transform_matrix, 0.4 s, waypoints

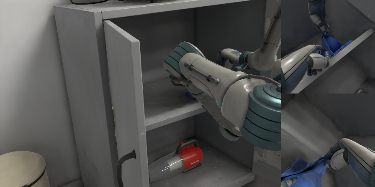R 573 -264 132, 66 -7 -75, 74 -10 66, 1, tips 14 36 123, 21 52 120, 4 51 125, -12 48 120, -28 50 106. L 529 -184 -12, 70 -37 -61, -54 28 -79, 0, tips 33 -78 95, 29 -111 115, 5 -29 74, -8 -26 68, -19 -29 64. Camera -177 673 492, 76 -54 -36, -60 -80 -7
right matrix: 0.126 0.741 0.660 0.573 0.992 -0.102 -0.075 -0.264 0.012 0.664 -0.748 0.132; gripper: 0.001; thumb: 0.014 0.036 0.123; index: 0.021 0.052 0.120; middle: 0.004 0.051 0.125; ring: -0.012 0.048 0.120; little: -0.028 0.050 0.106
left matrix: -0.466 -0.538 0.702 0.529 -0.885 0.283 -0.370 -0.184 0.000 -0.794 -0.608 -0.012; gripper: 0.000; thumb: 0.033 -0.078 0.095; index: 0.029 -0.111 0.115; middle: 0.005 -0.029 0.074; ring: -0.008 -0.026 0.068; little: -0.019 -0.029 0.064

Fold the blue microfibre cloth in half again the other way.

right matrix: 0.127 0.740 0.661 0.579 0.992 -0.103 -0.075 -0.278 0.013 0.665 -0.747 0.114; gripper: 0.000; thumb: 0.017 0.056 0.115; index: 0.021 0.045 0.118; middle: 0.005 0.043 0.121
left matrix: -0.466 -0.510 0.723 0.533 -0.885 0.267 -0.382 -0.186 0.002 -0.818 -0.575 -0.017; thumb: 0.033 -0.078 0.094; ring: -0.008 -0.026 0.069; little: -0.018 -0.029 0.064
